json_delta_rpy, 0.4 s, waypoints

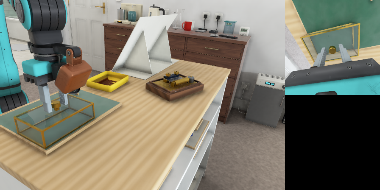R 645 -217 78, 0 0 -100, 7 100 0, 40. Camera 1044 -549 334, -38 82 -42, 90 44 5

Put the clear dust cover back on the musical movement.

{"arm": {"position": {"x": 0.1, "y": 0.1, "z": 2.5}, "grip": 0.11}}
